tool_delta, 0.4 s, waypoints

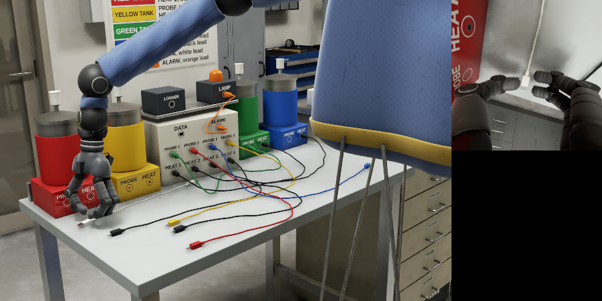R -381 552 1289, -11 98 -14, 88 3 -48, 21, tips 0 -23 157, 15 21 158, -15 20 158. Base. Camera 575, -1 28 96, 100 3 0

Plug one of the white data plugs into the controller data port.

R504500517500500500505t500498501i500502501m500502501 B500500500
